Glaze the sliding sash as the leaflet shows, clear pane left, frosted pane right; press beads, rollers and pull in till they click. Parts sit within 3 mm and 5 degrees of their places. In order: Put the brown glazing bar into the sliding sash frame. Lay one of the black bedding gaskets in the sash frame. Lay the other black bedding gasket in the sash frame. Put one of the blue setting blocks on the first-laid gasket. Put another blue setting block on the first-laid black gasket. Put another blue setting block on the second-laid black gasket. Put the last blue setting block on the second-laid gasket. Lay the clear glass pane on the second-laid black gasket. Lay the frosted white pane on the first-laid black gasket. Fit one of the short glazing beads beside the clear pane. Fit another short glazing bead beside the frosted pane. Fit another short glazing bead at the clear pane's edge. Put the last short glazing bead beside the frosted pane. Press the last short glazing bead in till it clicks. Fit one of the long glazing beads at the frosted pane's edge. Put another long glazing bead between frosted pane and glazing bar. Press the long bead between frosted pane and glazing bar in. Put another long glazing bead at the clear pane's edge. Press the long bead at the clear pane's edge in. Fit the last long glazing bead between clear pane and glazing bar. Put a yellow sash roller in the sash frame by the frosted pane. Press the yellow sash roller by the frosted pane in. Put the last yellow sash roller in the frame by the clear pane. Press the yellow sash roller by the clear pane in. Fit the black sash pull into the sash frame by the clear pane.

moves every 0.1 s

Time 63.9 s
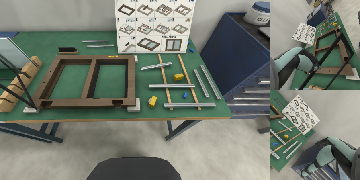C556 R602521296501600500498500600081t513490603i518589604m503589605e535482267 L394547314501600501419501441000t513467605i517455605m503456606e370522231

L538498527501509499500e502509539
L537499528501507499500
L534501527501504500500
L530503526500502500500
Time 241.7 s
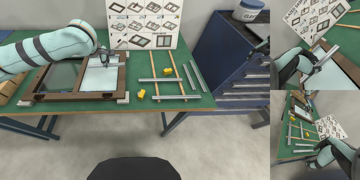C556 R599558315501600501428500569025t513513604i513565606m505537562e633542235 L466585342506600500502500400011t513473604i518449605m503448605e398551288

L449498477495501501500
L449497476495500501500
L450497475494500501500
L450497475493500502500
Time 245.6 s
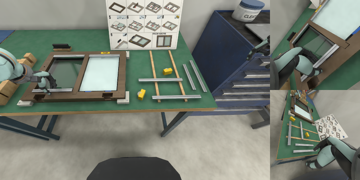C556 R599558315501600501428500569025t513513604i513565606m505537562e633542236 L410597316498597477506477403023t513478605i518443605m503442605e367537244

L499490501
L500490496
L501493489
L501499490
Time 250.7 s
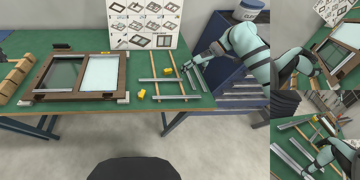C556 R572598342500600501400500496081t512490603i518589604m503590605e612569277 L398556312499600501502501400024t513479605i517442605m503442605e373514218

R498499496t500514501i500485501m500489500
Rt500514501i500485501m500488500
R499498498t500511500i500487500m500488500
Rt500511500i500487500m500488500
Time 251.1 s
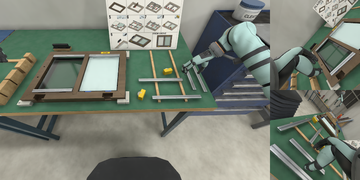C556 R571598341500600501400500496055t513506605i518570605m504576605e612569277 L398556312499600501502501400024t513479605i517442605m503442605e373514218

Rt500512500i500488500m500488500
Rt500511500i500495500m500488500
Rt500503500i500496500m500495500
Rt500503500m500495500
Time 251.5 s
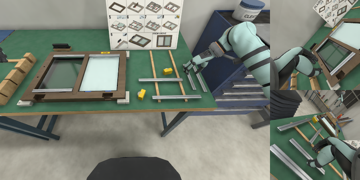C556 R571598341500600501400500496035t513516605i518562605m504564605e612569277 L398556312499600501502501400024t513479605i517442605m503442605e373514218

Rm500499500
R501500499t500501500m500498500
R500505500500501500500t500503499i500498500
R500511501t500501500i500500501m500498500
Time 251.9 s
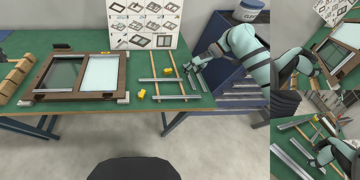C556 R571600341500600501400500497030t513518604i518560605m504562605e612570277 L398556312499600501502501400024t513479605i517442605m503442605e373514218

R500513502499501500500i500501500
R500513501t500501500i500498500m500498500
R500508500t500507500i500492500m500493500
R500502499502500500500t500512500i500488500m500488500
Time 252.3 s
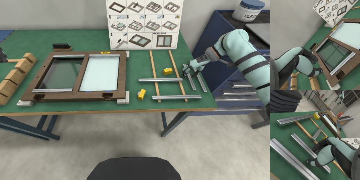C556 R571605342500600501400500497024t513521605i518557606m504557605e610572277 L398556312499600501502501400024t513479605i517442605m503442605e373514218

Rt500504499i500498499m500499499
Rt501509498i500493498m500497499
Rt501514495i499490496m500495498
R500498499t501515496i499489497
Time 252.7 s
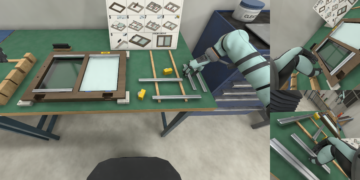C556 R571605342500600502400500497012t513528604i518552605m504553605e611573276 L398556312499600501502501400024t513479605i517442605m503442605e373514218

R500489499
R500478499
R498468497500504500500
R493462496500510500500e506486500
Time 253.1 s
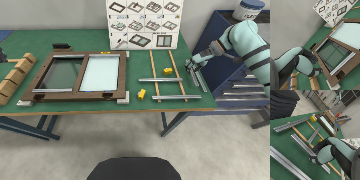C556 R570595342500600502400500502012t512528604i517552605m503552605e612568276 L398556312499600501502501400024t513479605i517442605m503442605e373514218

R483470494499514499500e504492499
R472482493499516499500
R463491492498517499500
R457496490498517499500
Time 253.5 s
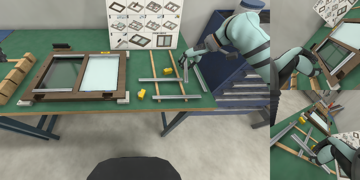C556 R557588339503600499404503527012t512528604i517552605m503552605e613566276 L398556312499600501502501400024t513479605i517442605m503442605e373514218

R455499489498518499500
R455500489498518499500
R454500490498517498500
R452501490498518498500e478501519
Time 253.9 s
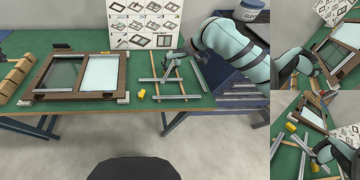C556 R536589334506600494415508552011t512528604i517552605m503552605e609565281 L398556312499600501502501400024t513479605i517442605m503442605e373514218

R452500489498518499500
R452499489498518499500
R453498487499518499500
R453496486499518499500
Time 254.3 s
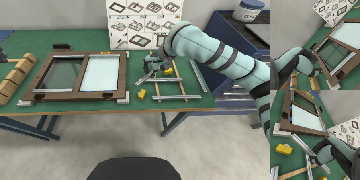C556 R517589330506599491430511571011t512528604i517552605m503552605e597563291 L398556312499600501502501400024t513479605i517442605m503442605e373514218

R453497486498517498500
R453498486498517498500
R453498488498518499500e451489518
R453498489498518499500
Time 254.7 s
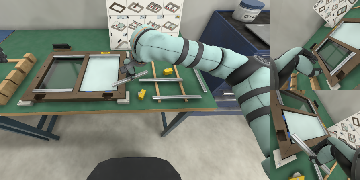C556 R493589325506599485455516588011t512528604i517552605m503552605e578556301 L398556312499600501502501400024t513479605i517442605m503442605e373514218

R453498490498518499500
R453499490498518499500
R454500490498518499500
R456501490499517499500
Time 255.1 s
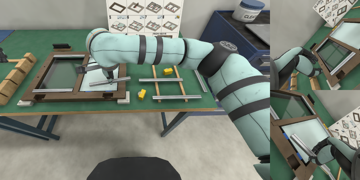C556 R472589321504598480481521596011t512528604i517552605m503552605e553548304 L398557312499600501502501400024t513479605i517442605m503442605e373514218

R462505490499515499500
R469510492499512499500
R481513494499508500500
R492514497500504501500e488513497
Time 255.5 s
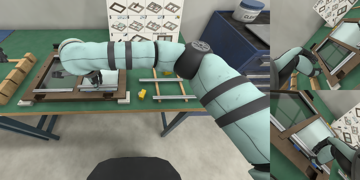C556 R460595318503597478497522597011t512528604i517552605m503552605e536546301 L398557312499600501502501400024t513479605i517442605m503442605e374514219

R498509499
hold
hold
hold
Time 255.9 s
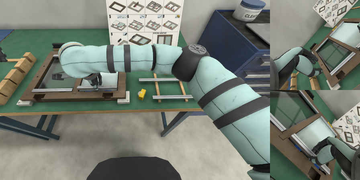C556 R459596318502598478497522598011t512528604i517552605m503552605e535548300 L398556312499600501502501400024t513479605i517442605m503442605e373514218

hold
hold
R502498499
hold
R502498499
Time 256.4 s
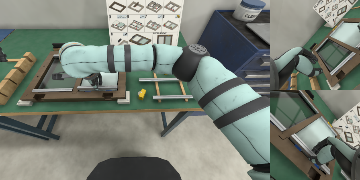C556 R459596318502598478497522598011t512528604i517552605m503552605e535548300 L398556312499600501502501400024t513479605i517442605m503442605e373514218

hold
hold
R499500500499501501500
R498501500498501502500
R499501500498500501500
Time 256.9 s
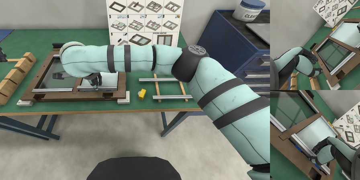C556 R459597318501597477498523597011t512528604i517552605m503552605e535549300 L398556312499600501502501400024t513479605i517442605m503442605e373514218

R501501499
R502500499
R504499499
R503498499500500499500
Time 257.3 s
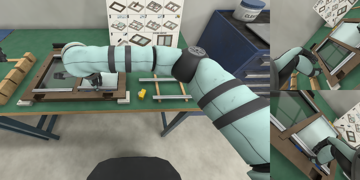C556 R459597318501597476498524597011t512528604i517552605m503552605e536550300 L398556312499600501502501400024t513479605i517442605m503442605e373514218

R501498499500500498500t500510497i500493498m500496498
R500499498500500498500t500503499i500498499m500499499
R500499498t500499500i500501500m500501500
Rt500499500i500501500m500502500
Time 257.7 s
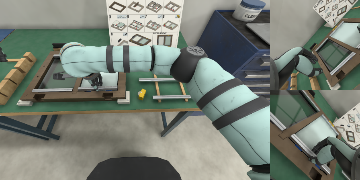C556 R459597318503597475498525597013t512527604i517552605m503553605e535549300 L398556312499600501502501400024t513479605i517442605m503442605e373514218

Rt500498500i500502500m500502500
R501499496t500498500i500502500m500503500
R501499494t500496500i500504500m500504500
R502498494i500503500m500503500
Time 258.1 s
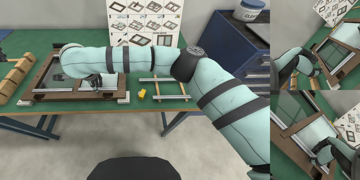C556 R459598317503597475498525597019t512524604i517555605m503556605e534549300 L398556312499600501502501400024t513479605i517442605m503442605e373514218

R502497495
R501493498
R501490500
R501490496
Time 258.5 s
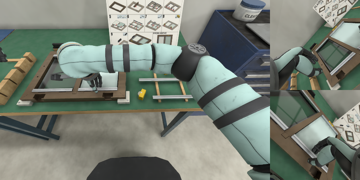C556 R459596316503597475498525597023t512522604i517558605m503558605e535547300 L398556312499600501502501400024t513479605i517442605m503442605e373514218

R500492490t501499500
R500497490
R500502494
R501505496
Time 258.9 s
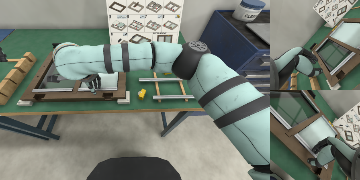C556 R459595313503597476498525597024t513521604i517557605m503558605e534546300 L398556312499600501502501400024t513479605i517442605m503442605e373514218

R501505497i500501500
R501504497i501501500
Ri501501501
R501498497i501501501
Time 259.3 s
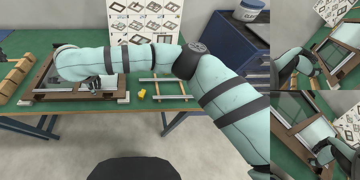C556 R459595313503597476498524597024t513521604i518557604m503558605e534547300 L398556312499600501502501400024t513479605i517442605m503442605e373514218

R500492497
R501488499
R502487499
R502491499
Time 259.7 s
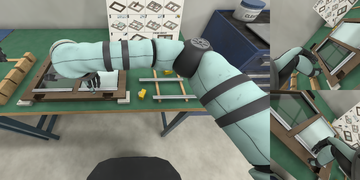C556 R459592313503597475498525597024t513521604i518558605m503558605e535544300 L398556312500600501502501400024t513479605i517442605m503442605e373514218

Ri499500500
hold
hold
R511498501501496500500t500497500i500502500m500503500
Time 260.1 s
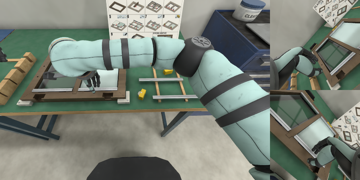C556 R459591313503597476497524597024t513521604i517558605m503558605e535543300 L398556312500600501502501400024t513479605i517442605m503442605e373514218

R524497504501492501500e527510507
R537497509501488502500
R546498513502484502500i500501500
R550500512502482502500
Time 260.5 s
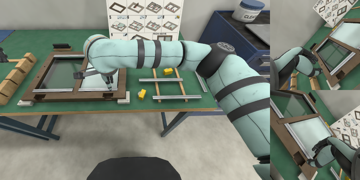C556 R476591318505598480476521595029t513519604i518560605m503561605e552549304 L398556312500600501502501400024t513479605i517442605m503442605e373514218

R551500511502482502500
R550500510501482502500e556523492
R549499510501482502500e552523488
R549499511502482502500
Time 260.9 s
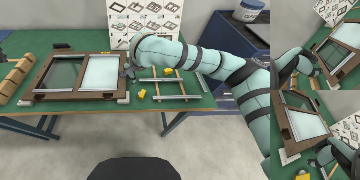C556 R498591322506599484450517585030t513519604i518560606m503561605e578558300 L398556312500600501502501400024t513479605i517442605m503442605e373514218

R549499511502482502500
R550500510502482502500
R550501510502482502500
R550500511502482501500e534511475
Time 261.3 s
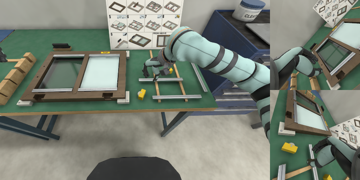C556 R520592328507599489428512569030t513519604i518560606m503561605e598564290 L398556312500600501502501400024t513479605i517442605m503442605e373514218

R550500513502482501500
R550500513501482502500
R550498513501482502500
R550497513502482502500
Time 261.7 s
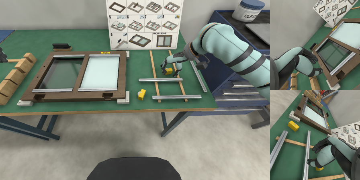C556 R543592334505600494412508546030t513519604i518560606m503561605e610566280 L398556312500600501502501400024t513479605i517442605m503442605e373514218

R549498512503482502500
R548499512503482501500e506503492
R548499512502482501500
R548500512502482501500
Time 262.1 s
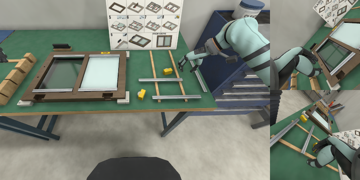C556 R565592340503600499402503521030t513518604i518560606m503561605e614567275 L398556312499600501502501400024t513479605i517442605m503442605e373514218

R547502513502482501500
R542507510502484501500
R535511507501487501500
R521512503501492500500
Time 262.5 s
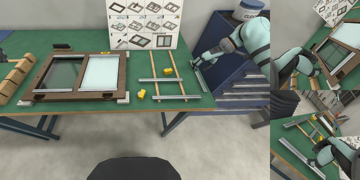C556 R581595344499600501400499500030t513518604i518560606m503561605e613566277 L398556312499600501502501400024t513479605i517442605m503442605e373514218

R509512501
R503507499500499498500
hold
hold
